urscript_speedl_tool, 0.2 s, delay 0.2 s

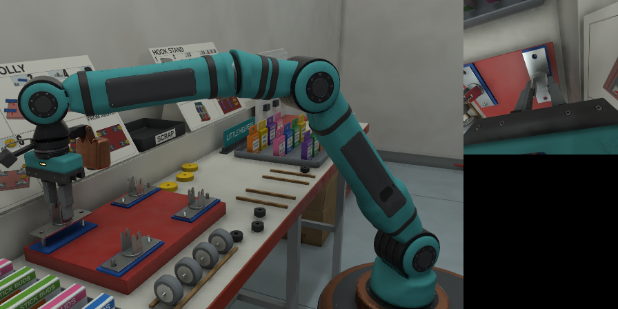R -349 358 784, 0 100 0, -89 0 46, 29. Base. Camera 447, -1 30 95, 100 2 0

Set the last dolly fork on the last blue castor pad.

speedl(in_tool([0.000, 0.002, 0.032, 0.02, 0.01, 0.00]), a=5)
rq_move(216)
set_base([0.000, 0.000, 0.00])
